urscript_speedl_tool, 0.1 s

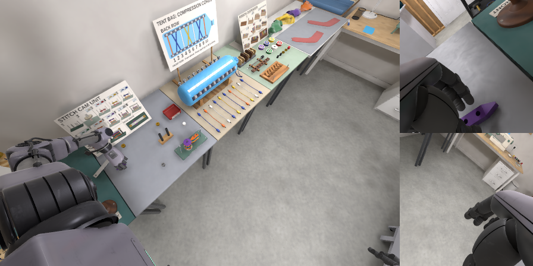R 509 587 -157, 0 100 0, 71 0 71, 96, tips 15 -12 123, 26 105 124, 5 106 125, -16 106 122, -40 102 103. L -480 892 254, -1 100 0, -71 0 70, 29, tips 15 -24 124, 22 -69 125, 5 -69 125, -11 -41 66, -27 -38 60. Base. Head 45 62. Camera 916, 0 88 47, 100 0 0

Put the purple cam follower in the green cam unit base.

speedl(in_tool([0.000, 0.000, 0.000, 0.00, 0.00, 0.00]), a=5) # right
rq_move(0) # right
set_thumb([0.000, 0.000, 0.000]) # right
set_index([0.000, 0.000, 0.000]) # right
set_middle([0.000, 0.000, 0.000]) # right
set_ring([0.000, 0.000, 0.000]) # right
set_little([0.000, 0.000, 0.000]) # right
speedl(in_tool([-0.003, -0.005, 0.017, 0.00, 0.00, 0.00]), a=5) # left
rq_move(177) # left
set_thumb([0.000, 0.000, 0.000]) # left
set_index([0.000, 0.000, 0.000]) # left
set_middle([0.000, 0.000, 0.000]) # left
set_ring([0.000, 0.000, 0.000]) # left
set_little([0.000, 0.000, 0.000]) # left
set_base([0.000, 0.000, 0.00])
set_head([0.00, 0.00])
